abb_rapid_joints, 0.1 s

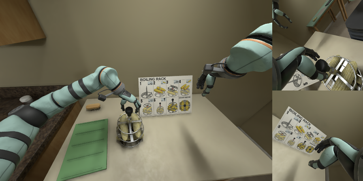R joints 141 99 -110 131 -123 98 -134, 394 -303 1228, 0 0 -100, 94 -34 0, 36, tips 13 15 105, 20 63 105, 5 64 105. L joints 76 38 -51 96 -107 91 123, 431 -5 1091, -1 2 -100, 17 99 2, 52, tips 13 -7 105, 20 -71 105, 5 -72 105. Torso joints 301. Base. Camera 119 -8 1445, 80 -7 -60, -8 -100 1
T_ROB_R: MoveAbsJ [140.9,99.2,-110.5,130.9,-122.7,97.6,-134.1], vmax, fine, tool0;
T_ROB_R: g_MoveTo 36.3;
T_ROB_R: Set_thumb [12.7,14.6,104.6];
T_ROB_R: Set_index [20.0,63.4,105.3];
T_ROB_R: Set_middle [5.3,63.7,105.3];
T_ROB_L: MoveAbsJ [76.4,37.5,-50.8,95.6,-107.1,91.2,123.2], vmax, fine, tool0;
T_ROB_L: g_MoveTo 52.1;
T_ROB_L: Set_thumb [12.7,-6.9,104.7];
T_ROB_L: Set_index [19.6,-71.4,105.2];
T_ROB_L: Set_middle [5.0,-71.7,105.4];
Set_torso [301.4];
Set_base [0.0,0.0,0.0];

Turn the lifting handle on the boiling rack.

T_ROB_R: MoveAbsJ [141.2,99.2,-110.3,130.7,-122.6,98.0,-134.5], vmax, fine, tool0;
T_ROB_R: g_MoveTo 36.5;
T_ROB_R: Set_thumb [12.8,14.6,104.6];
T_ROB_R: Set_middle [5.2,63.3,105.4];
T_ROB_L: MoveAbsJ [73.2,39.8,-48.4,107.9,-125.4,87.2,160.1], vmax, fine, tool0;
T_ROB_L: Set_thumb [12.6,-6.2,104.7];
T_ROB_L: Set_index [19.6,-71.6,105.2];
T_ROB_L: Set_middle [4.9,-71.9,105.4];
Set_torso [299.4];
Set_base [0.1,0.1,0.0];
